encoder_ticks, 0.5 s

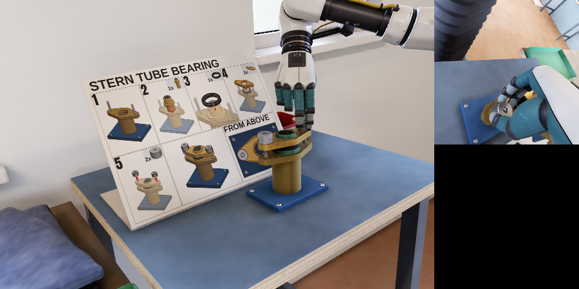R joints 14 43 97 83 -108 -82, 376 -351 144, 0 1 -100, -17 99 1, 16, tips 24 32 124, 23 63 126, 6 63 125, -10 42 57, -22 41 52. Torso joints 457. Base. Camera 246 401 383, 37 -86 -34, -93 -37 -9
2205,2534,3151,2995,822,1113,16,24,32,124,23,63,126,6,63,125,-10,42,57,-22,41,52,457,0,0,2048

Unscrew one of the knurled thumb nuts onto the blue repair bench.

2207,2533,3149,2995,818,1111,33,23,22,125,24,74,126,5,73,126,-10,41,59,-22,41,54,457,0,0,2048
